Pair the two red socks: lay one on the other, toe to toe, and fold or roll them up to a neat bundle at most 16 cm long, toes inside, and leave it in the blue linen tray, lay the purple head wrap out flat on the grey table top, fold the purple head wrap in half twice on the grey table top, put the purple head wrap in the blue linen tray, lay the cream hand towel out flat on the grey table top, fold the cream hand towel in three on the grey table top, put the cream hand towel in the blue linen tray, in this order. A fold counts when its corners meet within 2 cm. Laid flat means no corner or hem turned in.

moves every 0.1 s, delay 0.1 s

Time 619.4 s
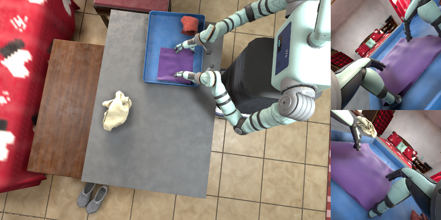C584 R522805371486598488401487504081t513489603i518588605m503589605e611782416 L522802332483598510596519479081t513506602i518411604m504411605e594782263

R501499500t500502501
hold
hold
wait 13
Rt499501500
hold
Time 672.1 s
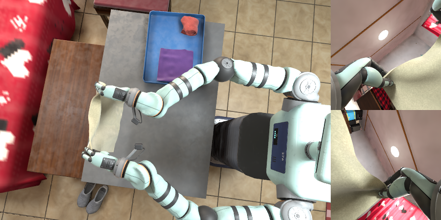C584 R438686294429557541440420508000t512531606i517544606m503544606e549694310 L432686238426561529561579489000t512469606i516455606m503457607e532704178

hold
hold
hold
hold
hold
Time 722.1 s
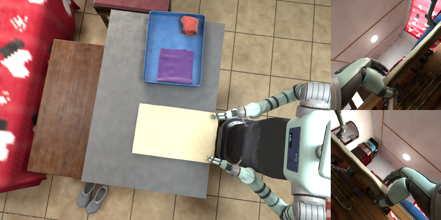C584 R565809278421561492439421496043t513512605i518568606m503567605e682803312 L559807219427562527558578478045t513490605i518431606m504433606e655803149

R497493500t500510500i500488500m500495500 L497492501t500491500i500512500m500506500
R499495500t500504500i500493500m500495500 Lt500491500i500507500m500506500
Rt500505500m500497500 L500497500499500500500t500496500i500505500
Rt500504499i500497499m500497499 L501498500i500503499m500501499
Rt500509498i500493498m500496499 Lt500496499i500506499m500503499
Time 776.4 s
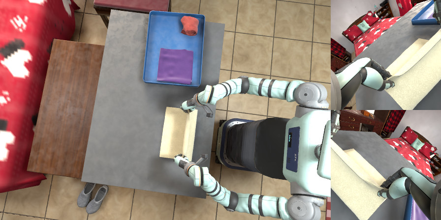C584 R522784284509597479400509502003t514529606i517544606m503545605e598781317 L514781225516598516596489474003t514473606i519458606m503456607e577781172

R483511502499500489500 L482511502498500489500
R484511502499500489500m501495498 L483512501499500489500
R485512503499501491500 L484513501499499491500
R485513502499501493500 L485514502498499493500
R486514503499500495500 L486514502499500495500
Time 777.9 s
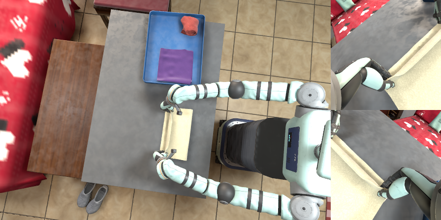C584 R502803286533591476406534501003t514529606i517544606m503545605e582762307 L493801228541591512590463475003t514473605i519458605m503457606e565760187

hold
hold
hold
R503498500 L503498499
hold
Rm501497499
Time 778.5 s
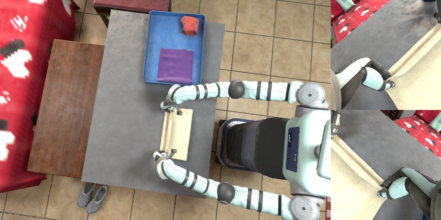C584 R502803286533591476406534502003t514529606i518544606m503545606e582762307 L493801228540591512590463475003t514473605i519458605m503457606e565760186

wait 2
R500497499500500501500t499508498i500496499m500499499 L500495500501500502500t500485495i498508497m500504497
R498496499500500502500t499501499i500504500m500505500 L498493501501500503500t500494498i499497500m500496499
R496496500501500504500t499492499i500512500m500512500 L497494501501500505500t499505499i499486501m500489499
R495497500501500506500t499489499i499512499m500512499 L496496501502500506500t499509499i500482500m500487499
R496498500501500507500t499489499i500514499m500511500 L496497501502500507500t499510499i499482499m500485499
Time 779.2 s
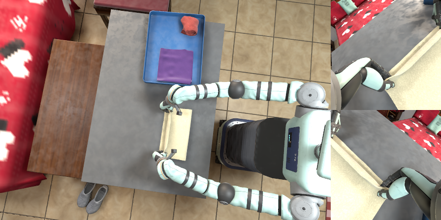C584 R500803286530593477405531502009t514528605i518548606m503550606e582762307 L491800228536592513591468475007t513473605i518455606m503453605e565761186

R496498501501500507500t499494499i500508499 L496498501501500507500t500507500i499489498m500491500
R496498501501500507500t500498500m500503500 L496499501501500507500t500502500i500496499
R496498500501500507500i500501500 L496499500501500507500
R496499501501500507500 L497498500501500506500
R497499500500500506500 L497499500501500506500
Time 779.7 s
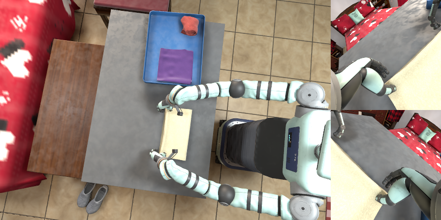C584 R496803287518596479402519502030t513518604i518561605m503560605e584765308 L487800229524596515595481474031t513482604i518439605m503439605e566764183

R499500500500500504500 L498499500501500505500
R500499500500500503500 L499499500500500503500
Li500501500
hold
L502498499
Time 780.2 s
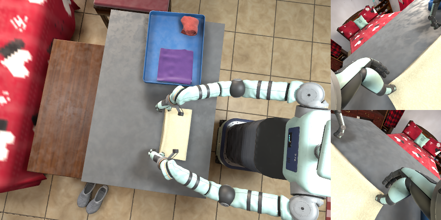C584 R494803287511597479401511502030t513518605i518561605m503560605e585767309 L485800229517597516596488474030t513482604i518439605m503439605e567766182

hold
R501498500501501500500
R502498501504501496500 L502498499496500497500
R503498501506500492500 L503498498493499494500
R504498501505500490500 L504498498493499492500
R505498501504500489500 L505498499493500490500
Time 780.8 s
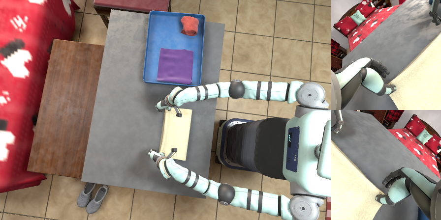C584 R495803288519597485402519504030t513518605i518561605m503560605e583763307 L486800228523597510595480476030t513482604i518440605m503439605e566763185

R506499500502500489500 L507499499495500489500
R507501498500500489500 L508500499497500490500
R506500498500500493500 L507500500498500494500
L504498499499500498500
hold
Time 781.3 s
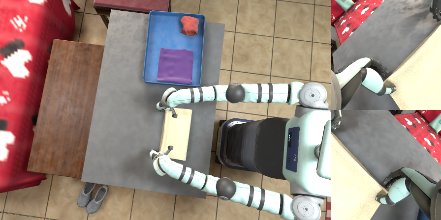C584 R497804288535593487407536504030t513518605i518561605m503560605e577751300 L488801228539592503590463478030t513482604i518440605m503439605e563750193

hold
hold
hold
R505497500
hold
hold
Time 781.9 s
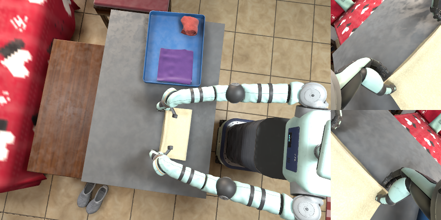C584 R497804288535593487407536504030t513518605i518561605m503560605e577751300 L488801228539592503590463478030t513482604i518440605m503439605e563748194

hold
Rt500506500i500495500m500495500 Lt500495500i500504500m500505500
R505498499 L505498499
Rt500506500i500495500m500495500 Lt500495500
R504498500t500505500i500495500m500495500 Lt500496500i500503500m500505500
R503498500t500504500i500495500m500495500 Lt500496500i500503500m500505500
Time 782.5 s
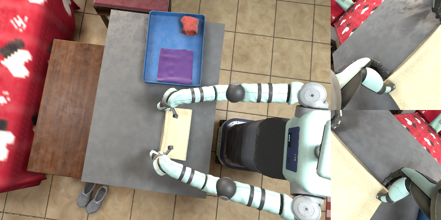C584 R498804287535593487407536504020t513523605i518556605m503556605e578753301 L488801228539592503590463478022t513478604i518443605m503444605e563749194

Rt500505500i500495500m500495500 Lt500496500i500503500m500505500
Rt500505500i500495500m500495500 Lt500496500i500503500m500505500
Rt500505500i500495500m500495500 Lt500496500i500504500m500505500
Rt500505500i500495500m500495500 Lt500496500m500505500
Rt500506500i500494500m500495500 Lt500496500i500504500m500505500
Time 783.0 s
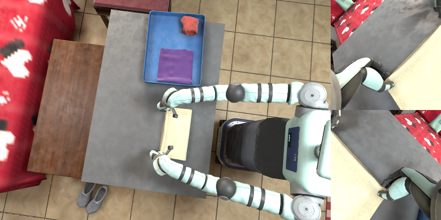C584 R498804288535593487407536504007t513529605i518549606m503549605e578752301 L488801228539592503590463478010t513472604i518447605m503451605e563749194

Rt500506500i500494500m500494500 Lt500495500i500504500m500505500
R504498500t500508499i500493499m500494499 L505498499t500495500i500504500m500505500
R505498500t500505499i500492498m500493499 Lt500494500i500504501m500506500
Rt500509497i499494498m500497498 L505498498t500493499i500504500m500507499
R505499500t500515496i499492497m501495498 L505498498t500492499i500506500
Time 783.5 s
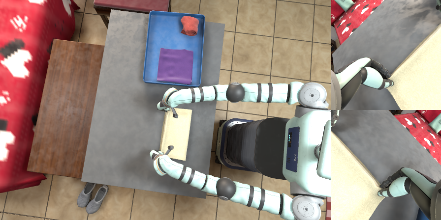C584 R498804288535593487407536504002t513530606i519545606m503544607e578753301 L488801228539592503590463478003t513469606i518452606m503456607e563750193

Rt501521494i498489496m501494497 L505498499t500496498i500508498m501504498
Rt501522494i498489496
R504498500t501522493 Lt500491498i499504499m501505498
Lt500485496i498506498m501506497
Rt502522493i500486495m501492496 Lt501481494i498509496m501508496
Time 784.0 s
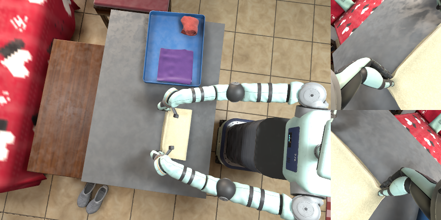C584 R499804288535593487407536504001t512531606i517545606m503544607e579754302 L489801228539592503590463478001t513470606i519456606m503458607e563752192

Lt501480493i499510496
Li499510496
R503498499
Rm500491496
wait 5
L504498499
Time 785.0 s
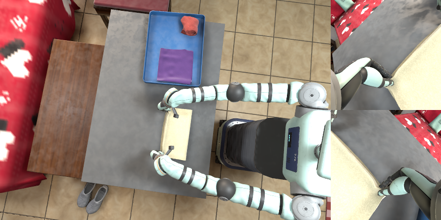C584 R499804288535593487407536504000t513531607i520544606m504544607e579755302 L489801228539592503590463478000t513469606i518455606m504457607e563752192

L505498498
hold
hold
hold
R505494499 L505494499
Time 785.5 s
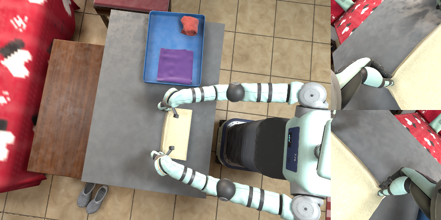C584 R499804288535593487407536504000t513531607i520544606m504544607e579755302 L489801227539592503590463478000t513469606i518455606m504457607e563753192

R508490499 L507490499
R511487499 L510486498
R513484499 L513484498
R515484499500500501500 L515484498499500501500
R515484499500500502500t501523493 L515484498
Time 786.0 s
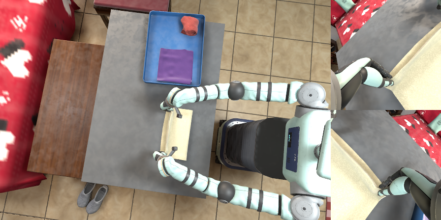C584 R503798287534593487406535504000t513531607i520544606m504544607e581760305 L493796227538592503591464478000t513469606i518456606m504458607e564758188

R515485498500500502500 L515484498500500502500
R514485497500499502500i497487495 L515485498501500502500
R514485497500499502500 L515485497501500502500
R515485498501500503500 L515485497500501503500
R515485498501500504500m500490495 L516485498500501504500
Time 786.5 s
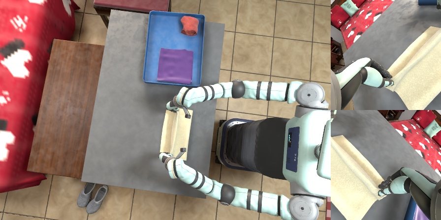C584 R510791286529595487405530504000t513531606i522542606m504544607e585767308 L501788226533594503592469478000t513469606i518456606m504457607e568766184

R515486498501500504500 L516485498501500504500
R515486498501500504500 L515486498501500504500
R516486497500500505500 L515486498501500505500
R516486497500500505500 L516486498501500506500
R516486498501500505500 L516486498501500506500
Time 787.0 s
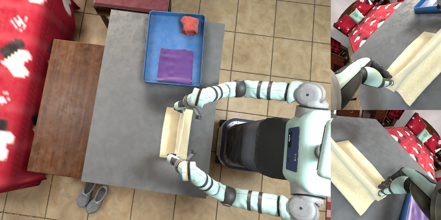C584 R517784285519597489402520505000t512531606i522542605m502543607e589774310 L509781225523597505595478477000t513469606i518455606m504457607e571773180

R516486498501500506500 L516487498501500506500
R517487498501500507500 L517488498500500506500
R518488498501500506500 L517488498500500506500
R518488497501500506500 L517488497501500506500
R517489497501500506500 L517489497501500506500
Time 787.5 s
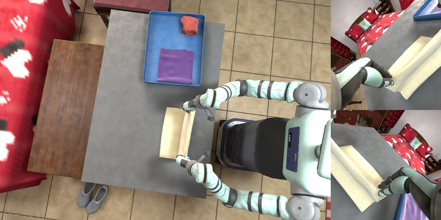C584 R526777284507599490400507505000t512531606i522542605m502543607e594779313 L517774224510599506597491477000t513468606i518455606m504457607e575778177

R515491498501500506500 L516491498501500506500
R512493498501499504500 L512494499501500504500
R509496499500499502500 L508496499500500502500
R505497500500500501500 L504497499
hold
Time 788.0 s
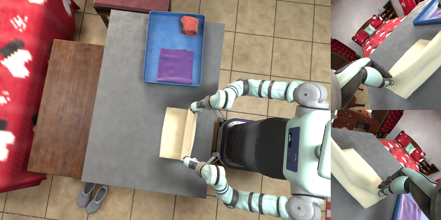C584 R531774283498600492400498505000t512532606i522542605m502543607e597782314 L523771223502600507597500477000t513468606i518455606m504457607e578782175

hold
hold
hold
R501498500
R499498500 L500498501
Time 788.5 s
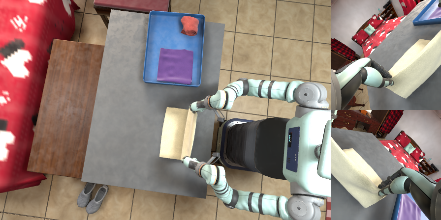C584 R531774283498600492400498505000t512532606i522542605m502543607e597782314 L523771223502600507597499477000t513468606i518455606m504457607e577781175

L500498501500500501500
hold
hold
hold
hold
R502496499500500501500 L502496499500501501500
